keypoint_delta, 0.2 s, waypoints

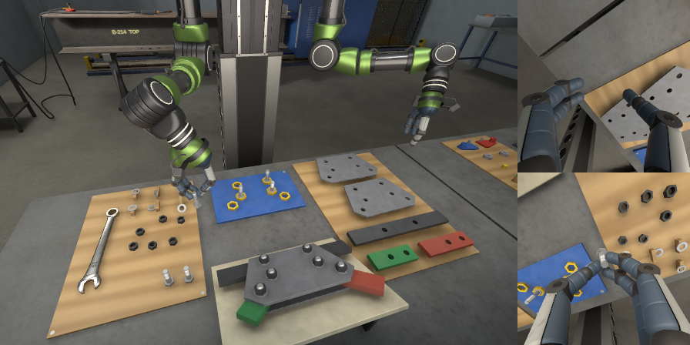R -144 430 443, -4 100 -2, -100 -4 2, 0, tips 0 -10 145, 12 11 147, -12 4 145. L 532 405 713, 0 100 0, -32 0 -95, 55, tips 0 37 146, 12 -36 146, -12 -36 146. Base. Camera 537, 2 63 77, 100 -4 0

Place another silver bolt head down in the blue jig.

R536500555504499506513501505t500504499i500493498m500500500 L500500500502500504499500496t500500500i500500500m500500500
